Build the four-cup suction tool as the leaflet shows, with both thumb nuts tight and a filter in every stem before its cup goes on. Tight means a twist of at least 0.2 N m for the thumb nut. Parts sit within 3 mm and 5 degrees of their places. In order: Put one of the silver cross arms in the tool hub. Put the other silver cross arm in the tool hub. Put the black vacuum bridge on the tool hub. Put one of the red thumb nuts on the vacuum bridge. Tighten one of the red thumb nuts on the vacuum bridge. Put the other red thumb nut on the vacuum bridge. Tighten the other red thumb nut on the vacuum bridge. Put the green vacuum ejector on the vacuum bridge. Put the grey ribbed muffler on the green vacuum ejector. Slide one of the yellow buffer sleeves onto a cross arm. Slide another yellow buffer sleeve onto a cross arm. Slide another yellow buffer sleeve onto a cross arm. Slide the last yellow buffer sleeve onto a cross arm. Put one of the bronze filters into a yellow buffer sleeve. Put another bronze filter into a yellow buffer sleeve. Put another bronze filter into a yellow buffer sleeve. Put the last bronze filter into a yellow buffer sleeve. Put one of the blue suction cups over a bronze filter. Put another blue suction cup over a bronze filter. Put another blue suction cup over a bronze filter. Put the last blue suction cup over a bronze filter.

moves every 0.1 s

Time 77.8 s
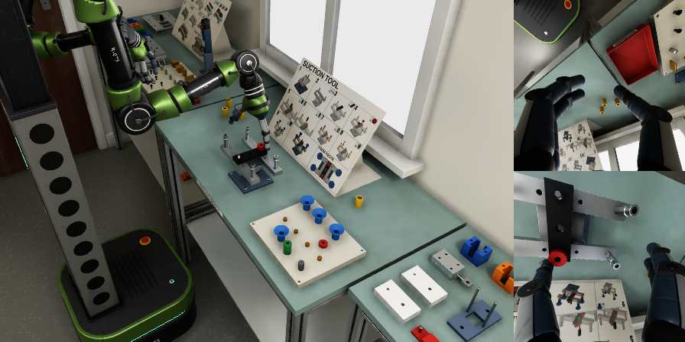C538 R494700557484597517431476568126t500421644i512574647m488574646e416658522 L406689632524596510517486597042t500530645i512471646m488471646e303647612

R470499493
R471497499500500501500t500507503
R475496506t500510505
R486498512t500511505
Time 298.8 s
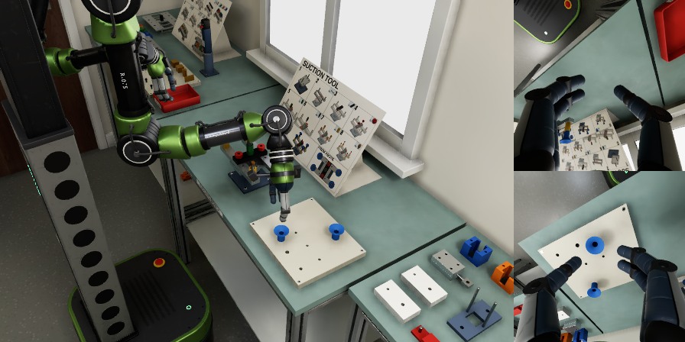C538 R515705472499600501487499599051t500465645i512533647m488534647e427659488 L426689601525596510517486598042t500530645i512471646m488471646e324647581

R505547488499511499500
R501531495
hold
R499506499
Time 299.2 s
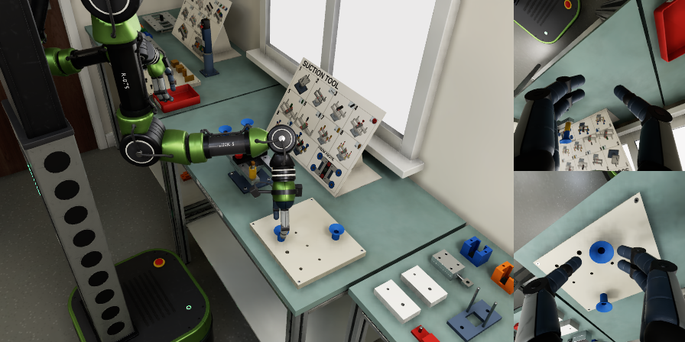C538 R516715470499600500494500600051t500465645i512533647m488534647e429659488 L426689601524596510517486598042t500530645i512471646m488471646e324647581

hold
hold
hold
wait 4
R499511500
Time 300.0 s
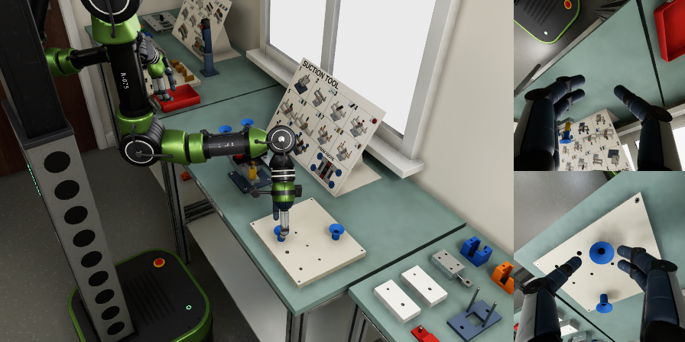C538 R516716470500600500494500600051t500465645i512533647m488534647e429659488 L426689601524596510517486598042t500530645i512471646m488471646e324647581

R498523500
R497532500
R497532500499500499500
R498523499
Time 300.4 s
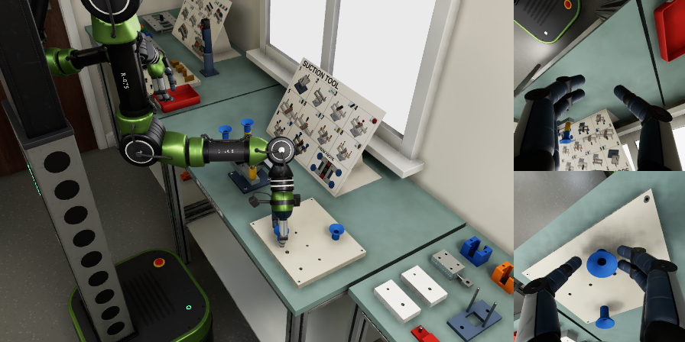C538 R515725470500600499494501600051t500465645i512533647m488534647e429659488 L426689601524596510517486598042t500530645i512471646m488471646e324647581

hold
hold
R499501500
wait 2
R500500500
R501500500
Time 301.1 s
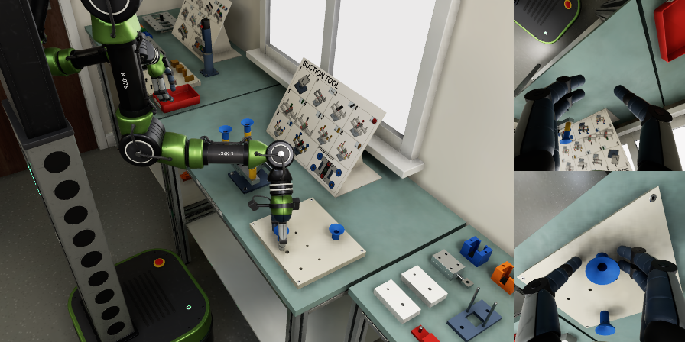C538 R515727470500600499494501600051t500465645i512533647m488534647e429659488 L426689601524596510517486598042t500530645i512471646m488471646e324647581

Ri500501500
hold
R500500499
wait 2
Rt500508500i500491500m500492500
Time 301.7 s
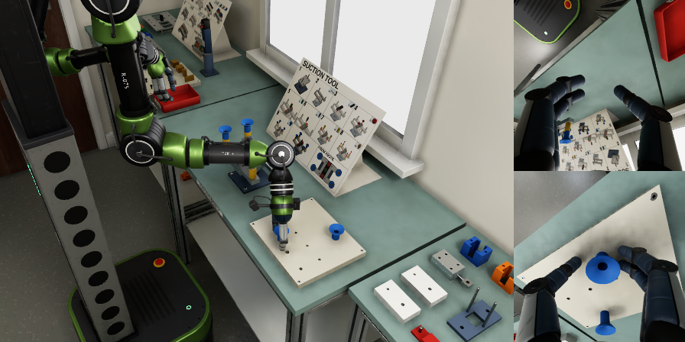C538 R516727470500600499494501600052t500465645i512534647m488534647e429659488 L426689601525596510517486598042t500530645i512471646m488471646e324647581

Rt500512500i500488500m500488500
Rt500512500i500488500m500488500
Rt500512500i500488500m500488500
Rt500512500i500488500m500488500
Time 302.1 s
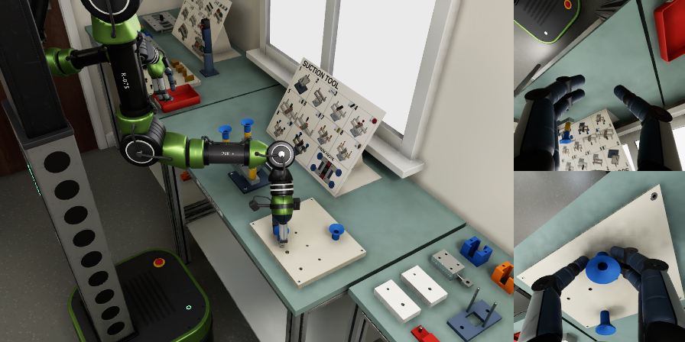C538 R516727470500600499494501600027t500478645i512522647m488522647e429659488 L426689601524596510517486598042t500530645i512471646m488471646e324647581

R499500500t500506500i500494500m500495500
Rt500508497i500493498m500493498
Rt500518491i500485494m500485494
Rt500527485i500478490m500478490
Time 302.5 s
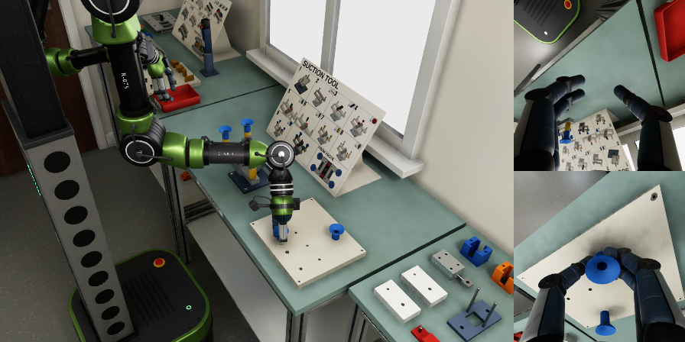C538 R516727470500600499494501600010t500487644i512514646m488515646e429659488 L426689601524596510517486598042t500530645i512471646m488471646e324647581

Rt500526485i500478490m500477489
Rm500477489
Rt500524487
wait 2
R500488501
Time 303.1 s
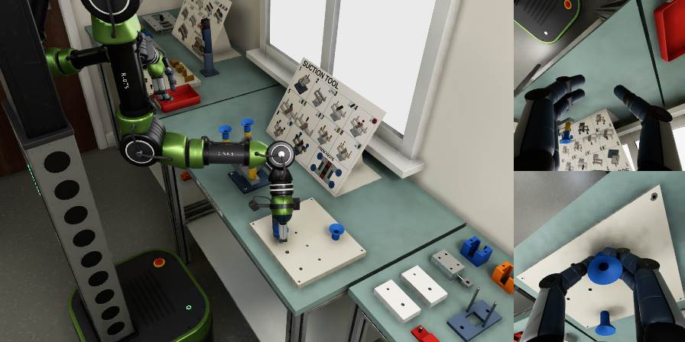C538 R516727470500600499494501600008t500489643i512513646m488514646e429659488 L426689601524596510517486598042t500530645i512471646m488471646e324647581

R499475505501499500500
R499464517501495501500
R497459531501490501500
R496460544502485502500
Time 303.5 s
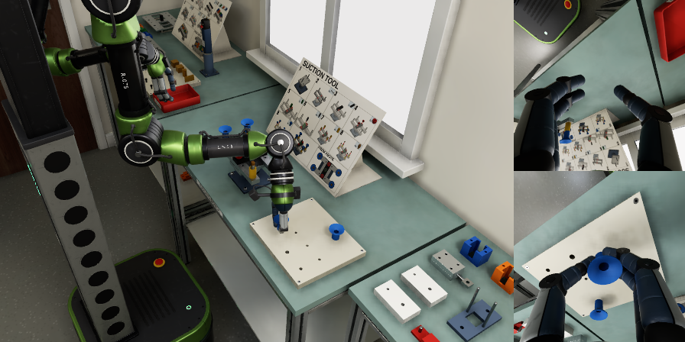C538 R516718474500600500490500599008t500489643i512513646m488514646e428659488 L426689601524596510517486598042t500530645i512471646m488471646e324647581

R495463551502482502500
R495465556503480502500
R495466558503479502500
R497465559504478502500
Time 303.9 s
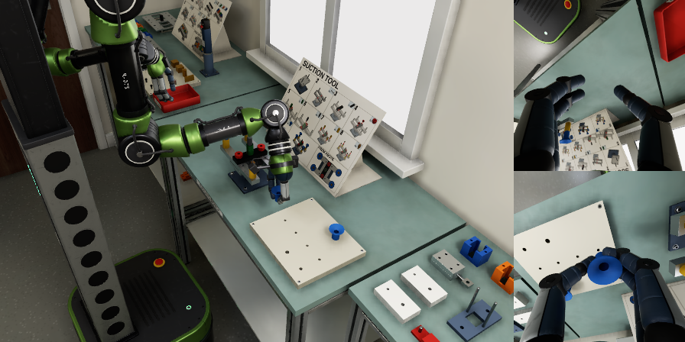C538 R515706491498600501470498595008t500489643i512513646m488514646e427659487 L426689601524596510517486598042t500530645i512471646m488471646e324647581

R499464560504477502500
R500465560504477502500
R499467560504478501500t500523488i500478489m500476488
R499471560504480501500
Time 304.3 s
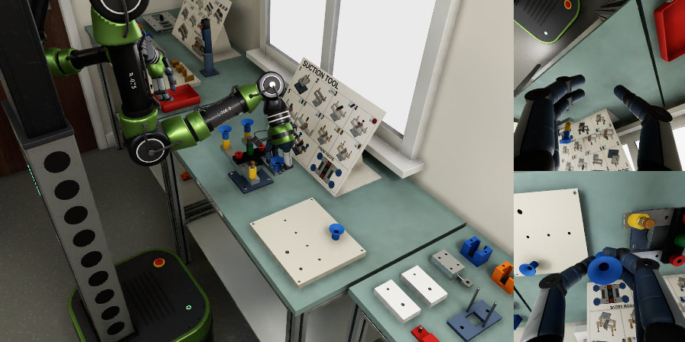C538 R515695510496600504447495585007t500489643i512513646m488514646e432659488 L426689601524596510517486598042t500530645i512471646m488471646e324647581

R498478557504482501500
R499492543503486501500
R499506526503490501500
R499511511
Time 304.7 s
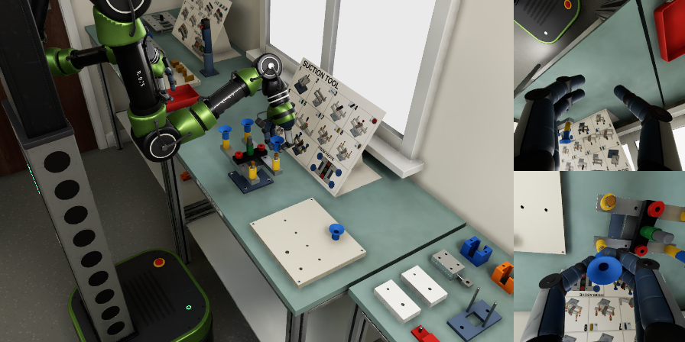C538 R515691525494600506434492574007t500489643i512512645m488514646e436658491 L426689601524596510517486598042t500530645i512471646m488471646e324647581

hold
hold
R499501500
hold
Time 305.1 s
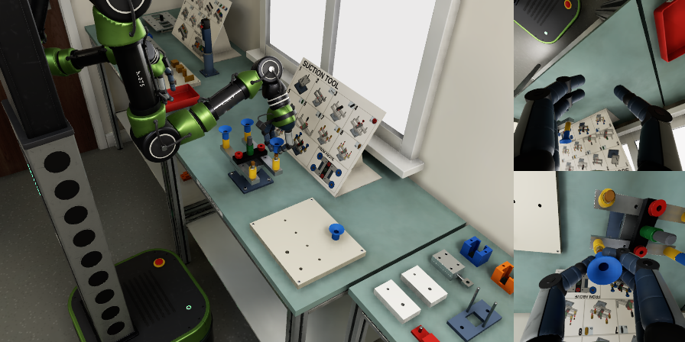C538 R515694526494600507432490573007t500489643i512512645m488514646e436658491 L426689601524596510517486598042t500530645i512471646m488471646e324647581

hold
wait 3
R499500499
R499502498500499499500
R499504498501499498500
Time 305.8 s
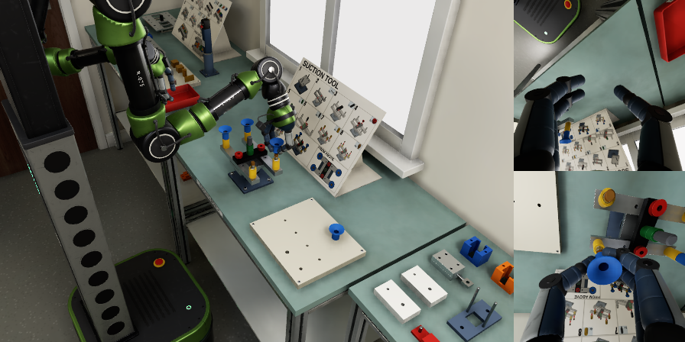C538 R515694526494600507432491572007t500489643i512512645m488514646e436658491 L426689601524596510517486598042t500530645i512471646m488471646e324647581

R499506498
R500507499
R500507499
R500507499
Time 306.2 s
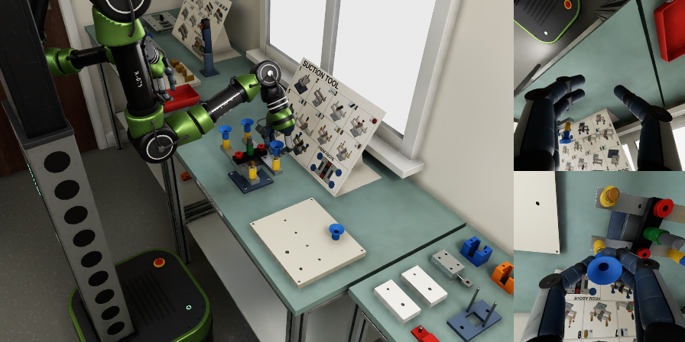C538 R515696526495600508431491572007t500489643i512512645m488514646e434659490 L426689601524596510517486598042t500530645i512471646m488471646e324647581

R499507499
R499507499
R499507500t500522489m500475488
R499507500
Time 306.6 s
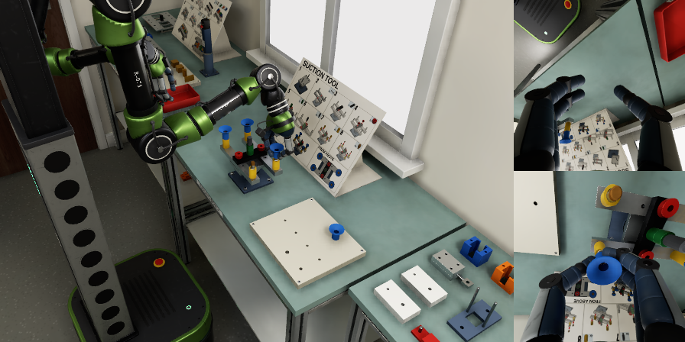C538 R515698526495600508431491572007t500488643i512512645m488514646e434659490 L426689601525596510517486598042t500530645i512471646m488471646e324647581

R499507500
R499509499
R500509499
R501509498
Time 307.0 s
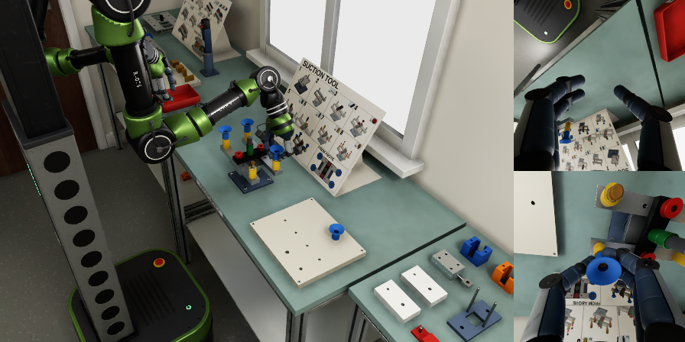C538 R515700526495600508431491572007t500488643i512512645m488513646e433659490 L426689601525596510517486598042t500530645i512471646m488471646e324647581

R501510498
R500511499
R500512499
R501500499
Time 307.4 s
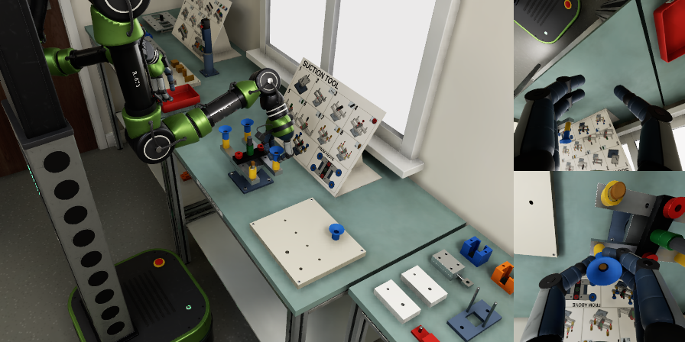C538 R515702526496600508431491572007t500488643i512512645m488513645e433659490 L426689601525596510517486598042t500530645i512471646m488471646e324647581

Rt500525486i500480491m500478490
R501500499
hold
hold
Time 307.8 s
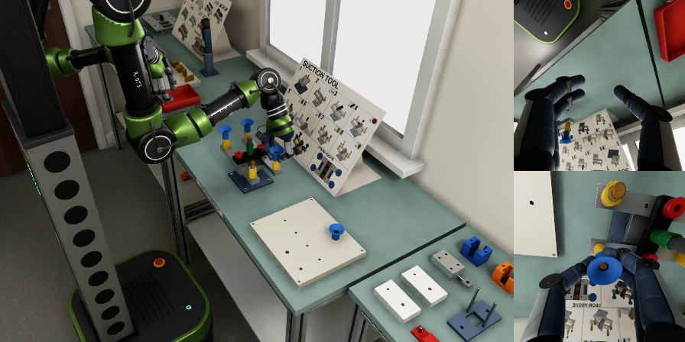C538 R515701526495600508431491572007t500489643i512513645m488514646e433659490 L426689601525596510517486598042t500530645i512471646m488471646e324647581

hold
R500501499
hold
R500502499
hold
hold
R500500499
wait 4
Ri500479490m500477489
hold
hold
Rt500517491i500485493m500484493
R500501499t500505498i500495499m500495499
R500502499t500499500i500501500m500501500
Rt500498500i500502500m500502500
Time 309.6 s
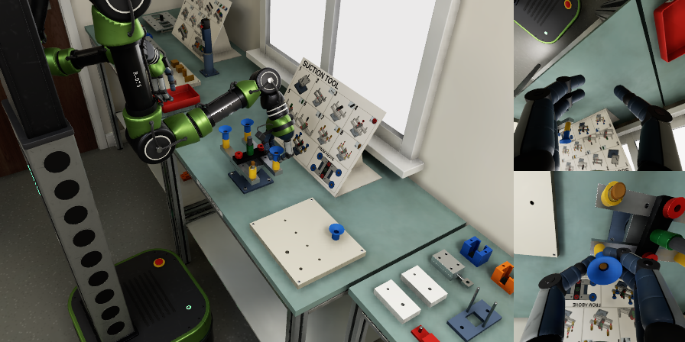C538 R515701526495600508431491572010t500488643i512514646m488515646e433659490 L426689601525596510517486598042t500530645i512471646m488471646e324647581

Rt500497500i500503500m500503500
Rt500496500i500504500m500504500
Rt500484502i500515501m500514500
R499500499t500481502i500522500m500519500
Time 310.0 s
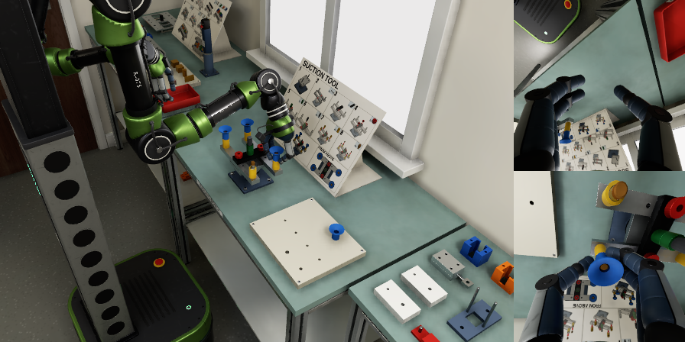C538 R515702526495600508431491572021t500482644i512520646m488521647e433659490 L426689601524596510517486598042t500530645i512471646m488471646e324647581

Ri500517500m500514500
Rt500491501i500508500m500507500
Ri500501500m500501500
Ri500499500
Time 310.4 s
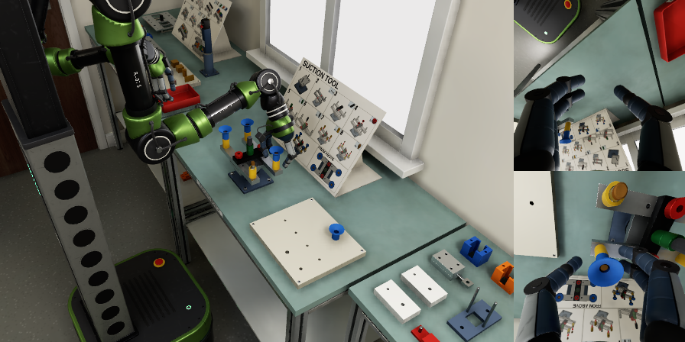C538 R515702526495600508431491572052t500465646i512535646m488534647e433659490 L426689601524596510517486598042t500530645i512471646m488471646e324647581

Rt500499500
Ri500499500
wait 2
R499487500
R499473499
R500456498
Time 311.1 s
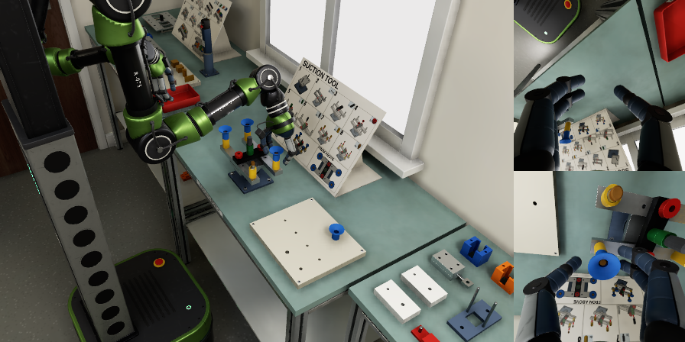C538 R515697526495600508431491572052t500465646i512534646m488534647e434659490 L426689601524596510517486598042t500530645i512471646m488471646e324647581

R501445495
R507443488499501499500
R515449479
R524474467498500499500
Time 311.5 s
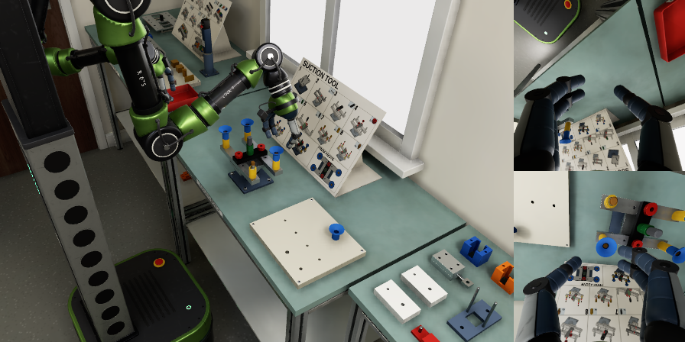C538 R518680522496600507432492573052t500465646i512534646m488534647e438658492 L426689601525596510517486598042t500530645i512471646m488471646e324647581

R530498459498500499500
R533520454497500499500
R535530454
R535535453497500498500
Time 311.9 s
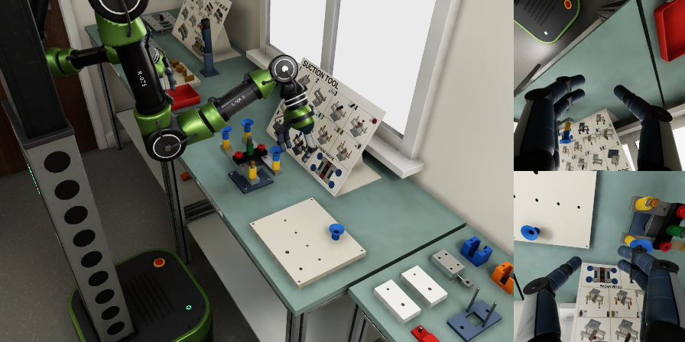C538 R528686508497600505432494573052t500465646i512534646m488534647e441658492 L426689601524596510517486598042t500530645i512471646m488471646e324647581

R535537452
R534538452497500498500
R534539452498500498500
R536539452498500497500
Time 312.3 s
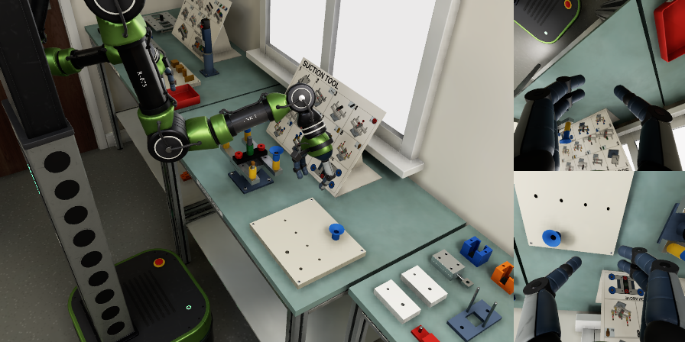C538 R539698492497600503431496573052t500465646i512534646m488534647e444658490 L426689601525596510517486598042t500530645i512471646m488471646e324647581

R537538451498500497500
R536538451
R534536452498500498500
R528531459498500498500
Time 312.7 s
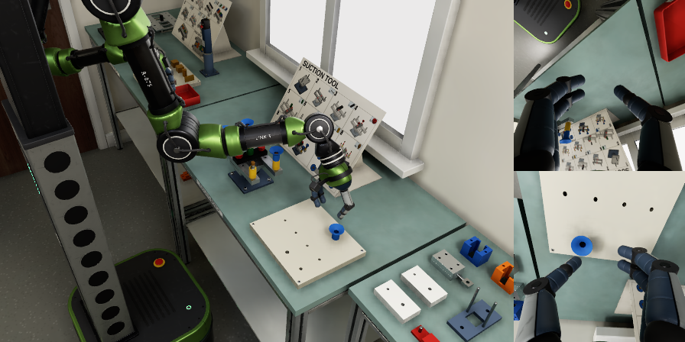C538 R550710477499600501431499573052t500465646i512534646m488534647e451656488 L426689601524596510517486598042t500530645i512471646m488471646e324647581

R522524469
R513515481
R506508491
hold
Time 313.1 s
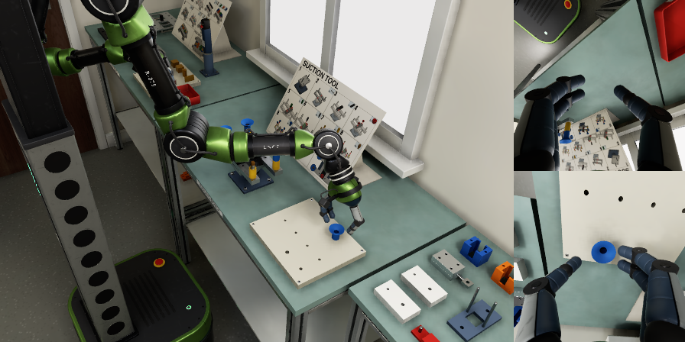C538 R555715470500600500431500573052t500465646i512534646m488534647e456655487 L426689601524596510517486598042t500530645i512471646m488471646e324647581

hold
hold
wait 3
R498499501
hold
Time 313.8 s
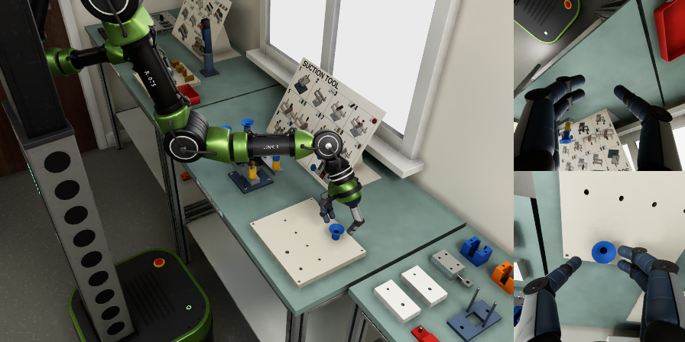C538 R555715470500600500431500573052t500465646i512534646m488534647e456655487 L426689601524596510517486598042t500530645i512471646m488471646e324647581

hold
R499499500
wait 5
R498511502
R498523504
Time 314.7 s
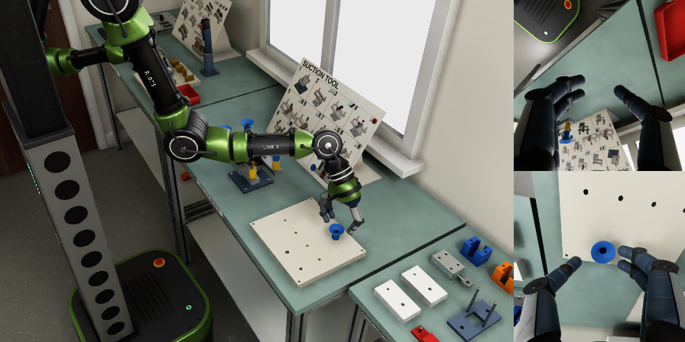C538 R555715471500600500431500573052t500465646i512534646m488534647e456655487 L426689601524596510517486598042t500530645i512471646m488471646e324647581

R497532503500500501500
R497531502
R497522500
hold
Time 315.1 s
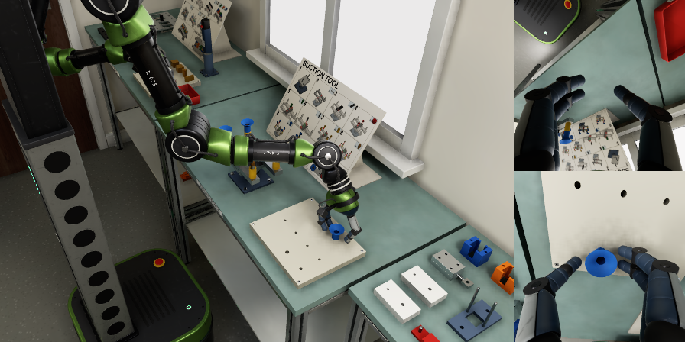C538 R554725472499600500431500573052t500465646i512534646m488534647e457655487 L426689601524596510517486598042t500530645i512471646m488471646e324647581

hold
hold
hold
hold
Rt500509500i500492500m500492500
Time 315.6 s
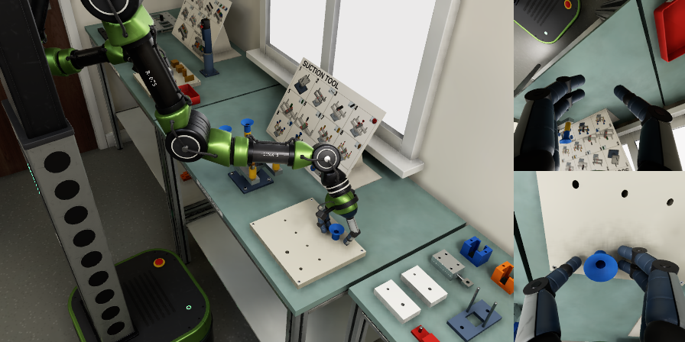C538 R554726471499600500431500573052t500465646i512534646m488534647e457655487 L426689601524596510517486598042t500530645i512471646m488471646e324647581

Rt500512500i500488500m500488500
Rt500512500i500488500m500488500
Rt500513500i500488500m500488500
Rt500513500i500488500m500488500
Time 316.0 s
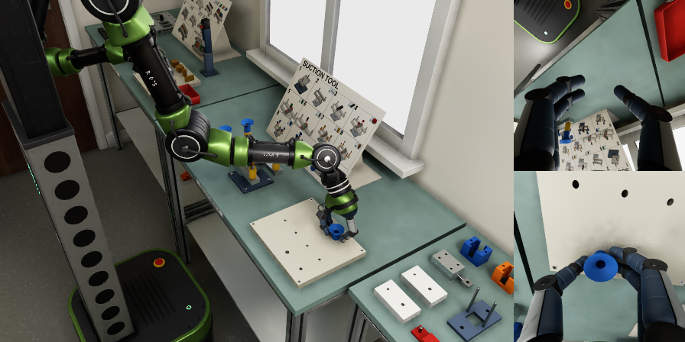C538 R554726471499600500431500573023t500480646i512520647m488520647e457655487 L426689601524596510517486598042t500530645i512471646m488471646e324647581

Rt500505500i500492500m500492500
Rt500508497i500493498m500493498
Rt500517492i500487495m500486495
Rt500525487i500482492m500482492
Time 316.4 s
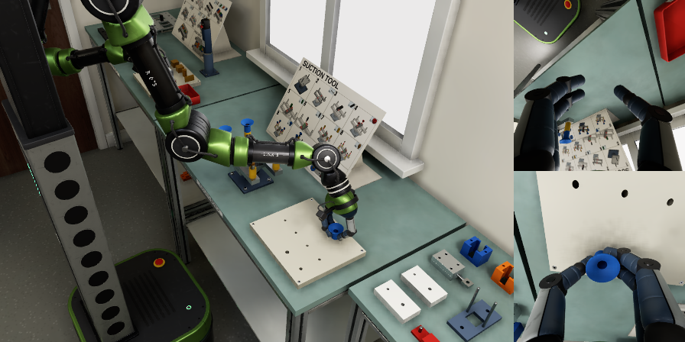C538 R554726471499600500431500573009t500488644i512514646m488514646e457655487 L426689601524596510517486598042t500530645i512471646m488471646e324647581

Rt500524487i500481492m500481491
Rm500480491
Ri500481491
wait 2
R498486501
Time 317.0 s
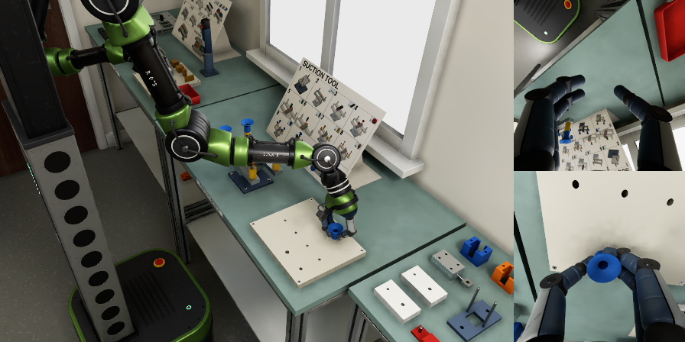C538 R554726471499600500431500573008t500489644i512513646m488514646e457655487 L426689601524596510517486598042t500530645i512471646m488471646e324647581

R495473503
R483462512
R470459521501500501500
R459462529
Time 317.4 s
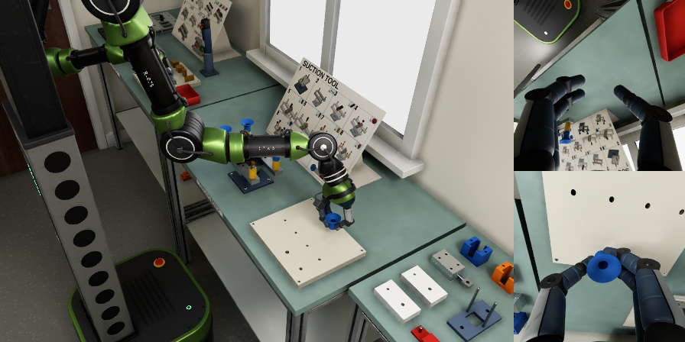C538 R551717474500600500431500573008t500489644i512513646m488514646e452656488 L426689601524596510517486598042t500530645i512471646m488471646e324647581

R453465534502499502500
R450469537
R448470538502500502500
R447471539502500503500
